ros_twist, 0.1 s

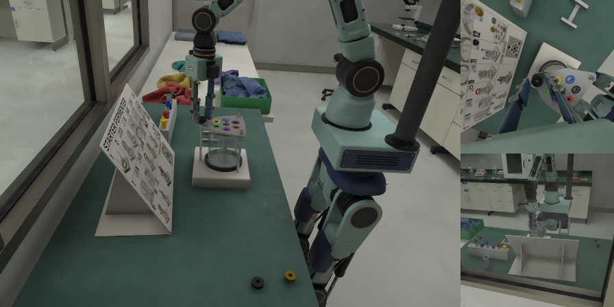R 471 -49 210, 0 0 -100, -75 -66 0, 38. Base. Camera 451 933 642, -7 -86 -50, -100 4 8

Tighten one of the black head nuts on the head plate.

twist: {linear: {x: 0.005, y: 0.002, z: 0.005}, angular: {x: 0.00, y: -0.01, z: 2.08}}
gripper: {position: 0.038}
cmd_vel: {linear: {x: 0.000, y: 0.000}, angular: {z: 0.00}}
